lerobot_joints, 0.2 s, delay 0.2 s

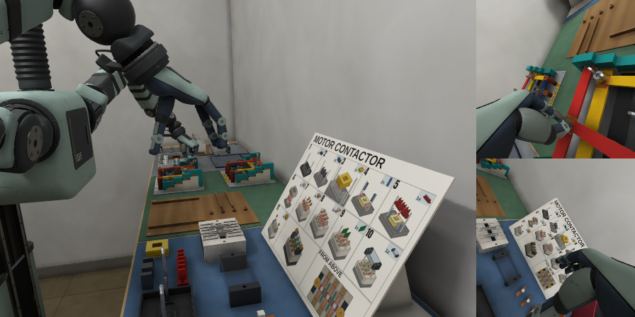R joints 168 75 61 130 84 -23 -49, 369 -292 304, -1 0 -100, 95 30 -1, 81, tips 13 -10 103, 18 89 104, 3 90 105, -11 90 102. L joints 150 47 -52 93 -41 -25 -68, 382 535 78, -1 1 -100, -91 41 1, 1, tips 20 -31 104, 13 -52 106, 5 -38 53, -8 -36 47. Torso joints 743. Base. Camera 368 -780 394, 16 96 -23, 98 -17 -4
{"right_j1.pos": 168.4, "right_j2.pos": 74.7, "right_j3.pos": 61.1, "right_j4.pos": 129.7, "right_j5.pos": 84.4, "right_j6.pos": -22.5, "right_j7.pos": -49.3, "right_grip.pos": 100, "right_thumb_x.pos": 12.5, "right_thumb_y.pos": -10.4, "right_thumb_z.pos": 103.3, "right_index_x.pos": 17.8, "right_index_y.pos": 89.0, "right_index_z.pos": 104.3, "right_middle_x.pos": 3.3, "right_middle_y.pos": 89.6, "right_middle_z.pos": 105.3, "right_ring_x.pos": -10.6, "right_ring_y.pos": 89.9, "right_ring_z.pos": 102.2, "left_j1.pos": 149.9, "left_j2.pos": 46.6, "left_j3.pos": -51.6, "left_j4.pos": 92.9, "left_j5.pos": -41.3, "left_j6.pos": -25.2, "left_j7.pos": -68.2, "left_grip.pos": 2, "left_thumb_x.pos": 19.6, "left_thumb_y.pos": -31.1, "left_thumb_z.pos": 104.4, "left_index_x.pos": 12.6, "left_index_y.pos": -52.4, "left_index_z.pos": 106.1, "left_middle_x.pos": 5.5, "left_middle_y.pos": -37.9, "left_middle_z.pos": 52.8, "left_ring_x.pos": -8.3, "left_ring_y.pos": -35.5, "left_ring_z.pos": 47.3, "t1.pos": 743.2, "forward.pos": 0.0, "left.pos": 0.0, "turn_left.pos": 0.0}

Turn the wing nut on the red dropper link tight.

{"right_j1.pos": 168.5, "right_j2.pos": 74.7, "right_j3.pos": 61.2, "right_j4.pos": 129.8, "right_j5.pos": 84.4, "right_j6.pos": -22.5, "right_j7.pos": -49.2, "right_grip.pos": 100, "right_thumb_x.pos": 12.5, "right_thumb_y.pos": -10.3, "right_thumb_z.pos": 103.3, "right_index_x.pos": 17.8, "right_index_y.pos": 89.0, "right_index_z.pos": 104.3, "right_middle_x.pos": 3.3, "right_middle_y.pos": 89.6, "right_middle_z.pos": 105.3, "right_ring_x.pos": -10.6, "right_ring_y.pos": 89.9, "right_ring_z.pos": 102.2, "left_j1.pos": 150.6, "left_j2.pos": 45.6, "left_j3.pos": -52.1, "left_j4.pos": 95.1, "left_j5.pos": -39.7, "left_j6.pos": -22.1, "left_j7.pos": -65.7, "left_grip.pos": 0, "left_thumb_x.pos": 8.4, "left_thumb_y.pos": -43.3, "left_thumb_z.pos": 99.6, "left_index_x.pos": 15.8, "left_index_y.pos": -33.4, "left_index_z.pos": 99.0, "left_middle_x.pos": 5.5, "left_middle_y.pos": -37.9, "left_middle_z.pos": 52.7, "left_ring_x.pos": -8.3, "left_ring_y.pos": -36.0, "left_ring_z.pos": 46.8, "t1.pos": 743.3, "forward.pos": 0.0, "left.pos": -0.2, "turn_left.pos": 0.0}
